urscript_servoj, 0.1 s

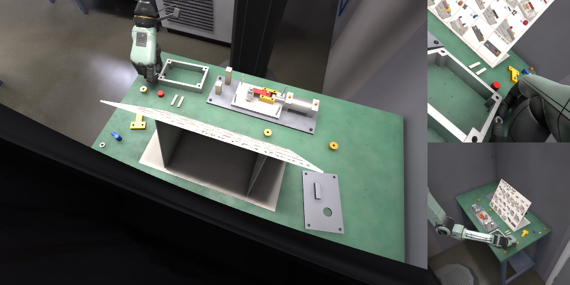R joints 40 11 68 34 -56 -62, 543 -242 823, 3 0 -100, 99 15 3, 4, tips 22 39 128, 24 70 130, 8 53 80, -13 50 71. Torso joints 830. Base. Camera 964 136 1405, -37 -14 -92, -33 94 -1
servoj([0.6904, 0.1839, 1.1918, 0.5929, -0.9740, -1.0782])
rq_move(247)
set_thumb([0.022, 0.039, 0.128])
set_index([0.024, 0.070, 0.130])
set_middle([0.008, 0.053, 0.080])
set_ring([-0.013, 0.050, 0.071])
set_torso([0.830])
set_base([0.000, 0.000, 0.0000])

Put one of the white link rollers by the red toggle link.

servoj([0.6905, 0.1805, 1.2088, 0.5878, -0.9853, -1.0691])
rq_move(255)
set_thumb([0.022, 0.041, 0.127])
set_index([0.024, 0.068, 0.129])
set_middle([0.008, 0.052, 0.080])
